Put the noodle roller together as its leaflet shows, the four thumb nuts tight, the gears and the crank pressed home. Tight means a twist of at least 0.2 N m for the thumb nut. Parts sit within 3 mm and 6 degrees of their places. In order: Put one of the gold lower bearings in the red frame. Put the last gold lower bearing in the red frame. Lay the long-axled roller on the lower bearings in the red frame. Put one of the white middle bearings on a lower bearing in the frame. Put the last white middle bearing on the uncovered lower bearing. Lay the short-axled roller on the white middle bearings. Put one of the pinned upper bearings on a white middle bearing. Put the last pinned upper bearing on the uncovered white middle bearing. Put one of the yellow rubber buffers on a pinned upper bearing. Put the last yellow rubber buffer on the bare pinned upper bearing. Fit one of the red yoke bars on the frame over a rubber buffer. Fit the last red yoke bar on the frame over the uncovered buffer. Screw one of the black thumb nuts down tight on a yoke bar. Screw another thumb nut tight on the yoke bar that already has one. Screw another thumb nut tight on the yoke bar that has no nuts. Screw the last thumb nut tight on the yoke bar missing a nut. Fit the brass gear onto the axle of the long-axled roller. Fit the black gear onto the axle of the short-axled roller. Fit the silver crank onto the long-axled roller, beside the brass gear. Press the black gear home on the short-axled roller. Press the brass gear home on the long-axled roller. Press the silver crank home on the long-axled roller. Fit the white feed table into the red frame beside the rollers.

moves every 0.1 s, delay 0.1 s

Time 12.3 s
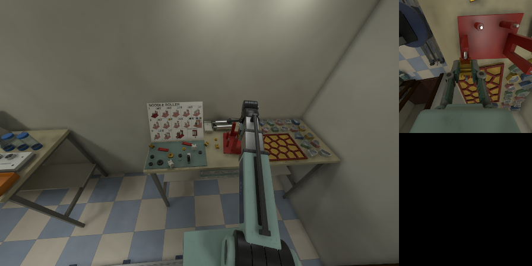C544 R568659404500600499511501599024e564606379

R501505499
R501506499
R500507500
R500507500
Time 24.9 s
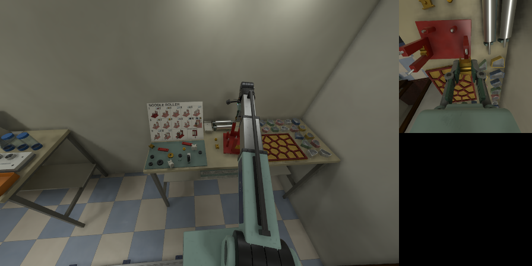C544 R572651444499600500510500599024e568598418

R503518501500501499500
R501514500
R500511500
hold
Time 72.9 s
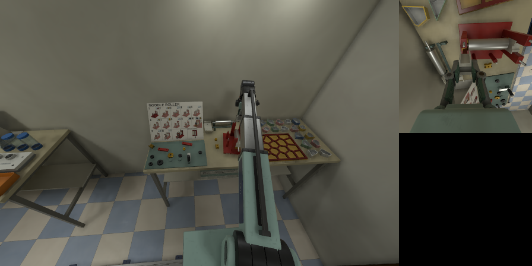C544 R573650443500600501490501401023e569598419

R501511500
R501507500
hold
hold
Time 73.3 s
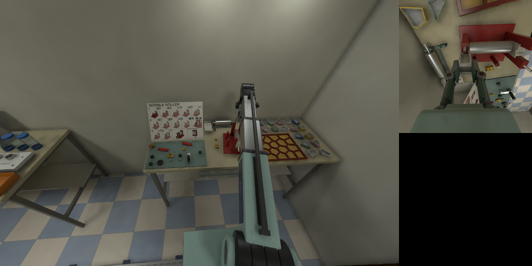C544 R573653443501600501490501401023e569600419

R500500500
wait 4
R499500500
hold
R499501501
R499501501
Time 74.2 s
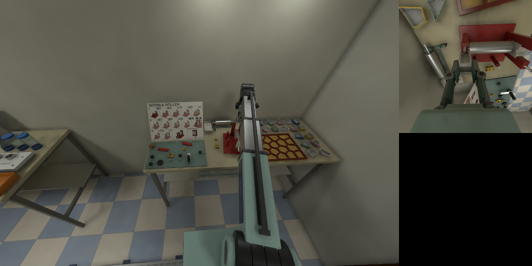C544 R573654443501600502490502401023e569601419

R498502501
R498502500
R499503500
R500504500
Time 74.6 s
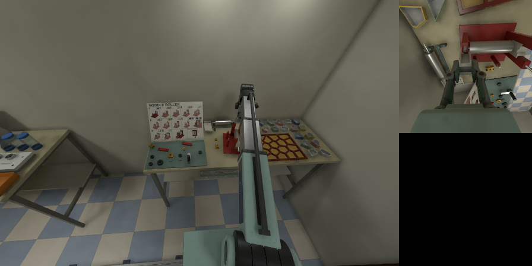C544 R573654444501600502490502401023e569601420

R500506500
R500508500
R500511500
R500515500
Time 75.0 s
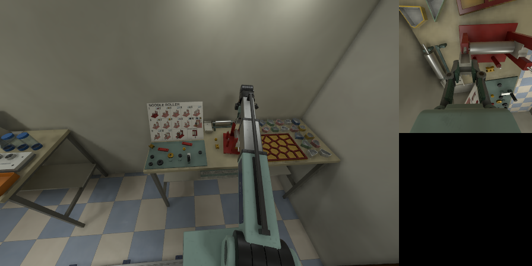C544 R573656444501600502490502401023e569602419

R500519500
R499522500
R499524499
R499525499
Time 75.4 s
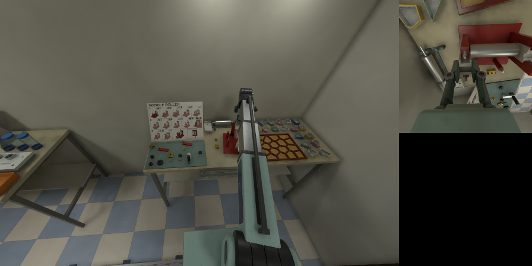C544 R573662444501600501490502401023e569607419

R500525500
R500523500
R500521500
R499516500
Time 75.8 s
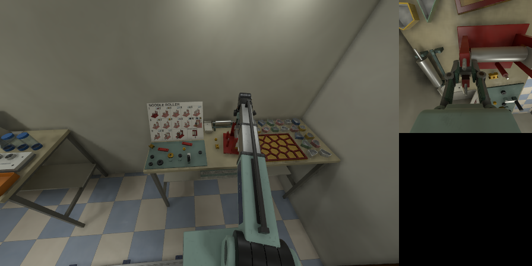C544 R573671444501600501490501401023e569615419

R499510500
R500506501
hold
hold
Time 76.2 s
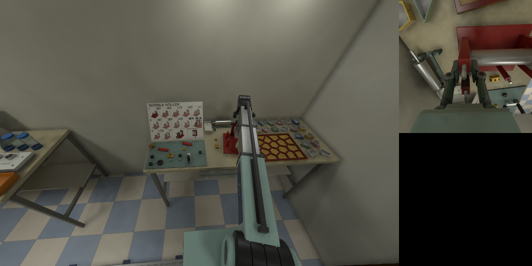C544 R573673444501600502490502401023e569617419

R500501500
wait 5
R500500500500500500515
hold
hold
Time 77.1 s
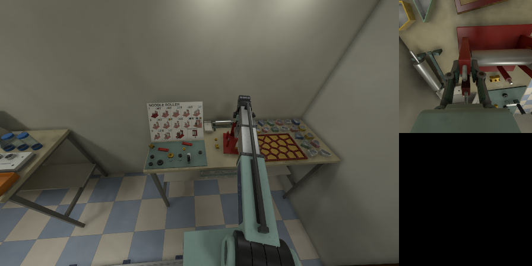C544 R573673444501600502490502401031e569618419

hold
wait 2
R500496500
R500490500
R500482500
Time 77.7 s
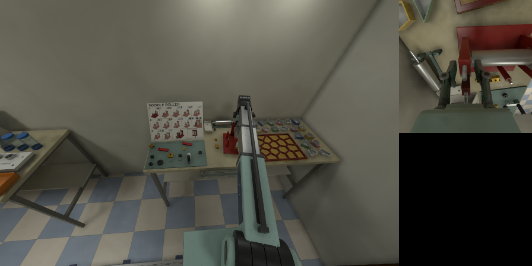C544 R573673444501600502490502401039e569617419

R500476500
R501468501
R501462501
R501459502
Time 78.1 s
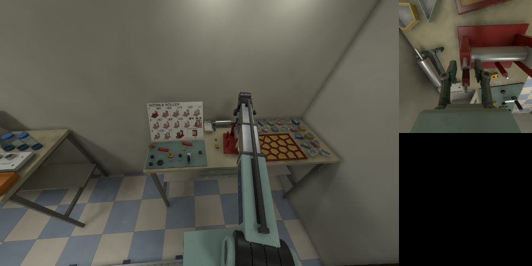C544 R573667444501600502490502401039e569612419

R499459506501499500504
R492470520504497500500
R483482536507495500506
R475498547509493500500
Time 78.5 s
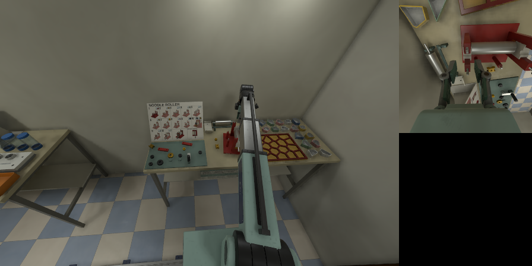C544 R573654446501600503491503400039e569601421

R472510551511493500500
R472524547511493500500
R473534541511493500500
R473541538511493500500
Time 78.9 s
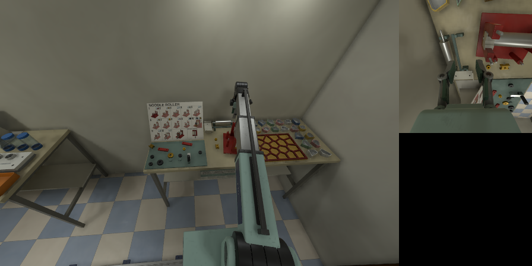C544 R564657462500599514499514401045e561605431

R475543535510493500500
R478542532509494500500
R483539527507495500500
R489534521
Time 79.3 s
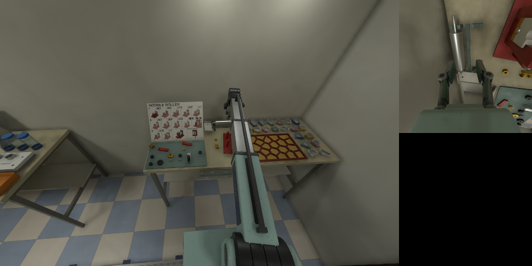C544 R557668472499597523505523403045e556614435

R493530516
R496525513
R498522510
R499517508
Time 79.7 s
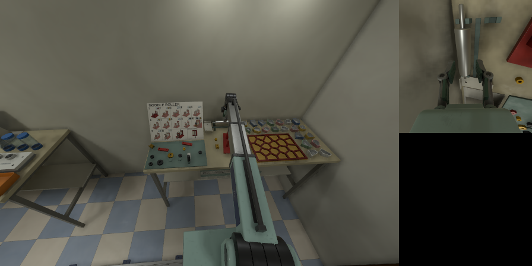C544 R554679478498596527508527404045e553625439

R499512506
hold
hold
hold
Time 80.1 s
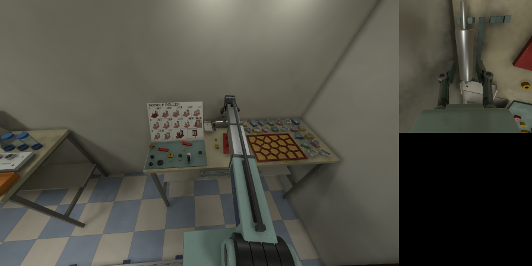C544 R554683480498596527508527404045e553628441

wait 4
R500502501
R500505501
R500508502
R499511503
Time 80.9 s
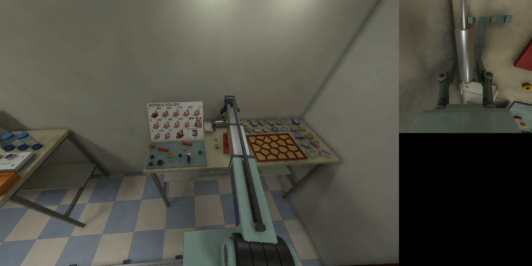C544 R554684480498596527508527404045e553628441

R499513503
R499515504
R500515504
R500515504
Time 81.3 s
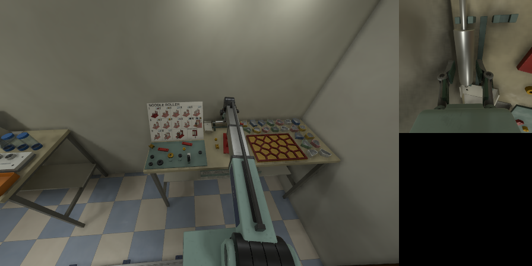C544 R553688481498596527508527404045e553632442

R500514504
R500513503
R500510503
R500508502
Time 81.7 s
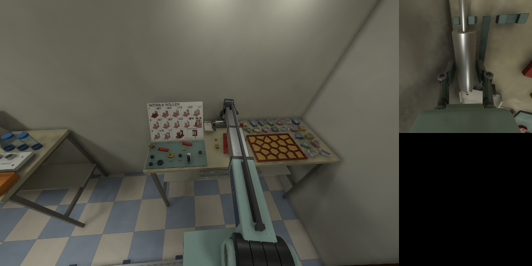C544 R553692482498596527508527404045e553636443

hold
hold
hold
hold
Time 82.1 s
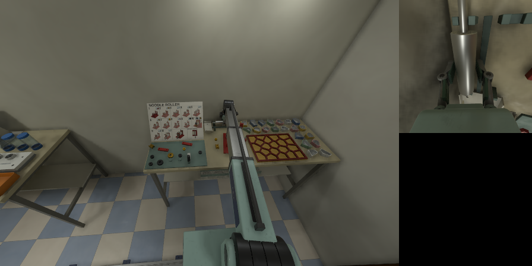C544 R553694483498596527508527404045e553637443

R500500500500500500482
hold
hold
hold
hold
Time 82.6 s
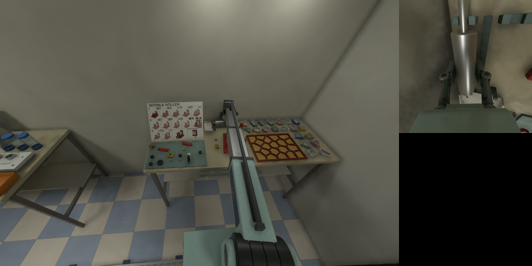C544 R553694483498596527508527404039e553637443

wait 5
R501498500
R501496500
R501492500
R501487500
R500480498
R500473496
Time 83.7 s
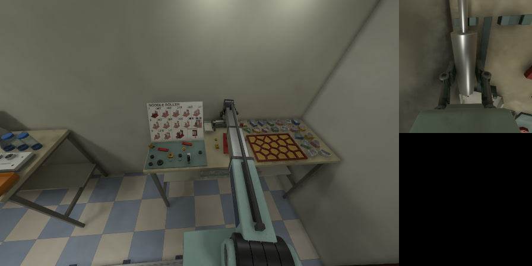C544 R554692483498596527508527404039e553636443

R501460492
R502448488
R502438485
R502436483500501500500
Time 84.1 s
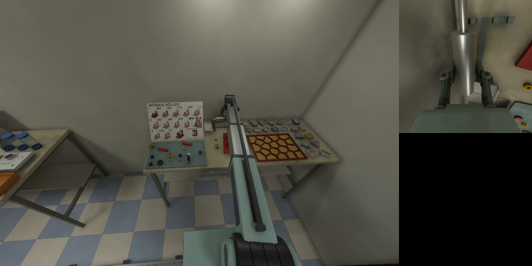C544 R554678480498596527508527404039e554623440

R502438480500504500500
R503442476499509501500
R505446470498515502500
R507451466498520503500
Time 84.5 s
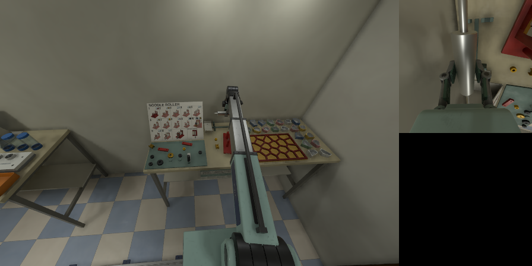C544 R555662474499596526503526404039e554610436

R508460466498523503500
R509470468497524503500
R508481472497524503500
R508489475497524503500
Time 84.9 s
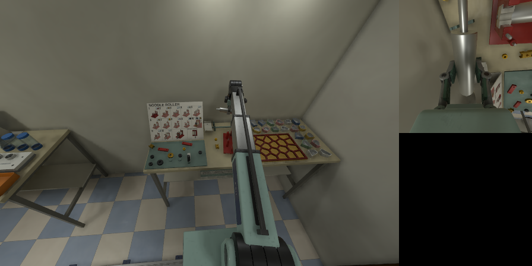C544 R557650464502597524479524405039e554599427

R508494476497524503500
R509497476497524503500
R509498476497524503500
R509498475497525503500
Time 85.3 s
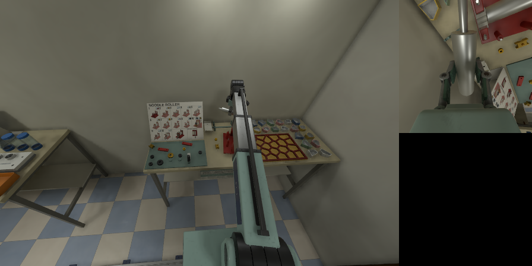C544 R560648456504598520454520413039e555596422

R508498476497525503500
R508498476497524503500
R508498477497524503500
R508498477497524503500
